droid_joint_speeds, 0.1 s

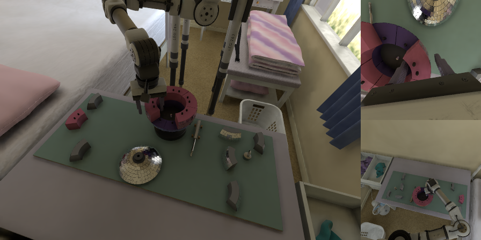R joints 70 98 -95 116 -85 82 15, 668 -92 145, -1 0 -100, 51 -86 -1, 68. Torso joints 648. Base. Camera 1069 97 604, -64 -12 -76, -26 96 7

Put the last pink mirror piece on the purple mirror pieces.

[0.01, 0.04, 0.06, 0.00, 0.06, 0.03, -0.01, 0.38, 0.000, 0.000, 0.000, 0.00]
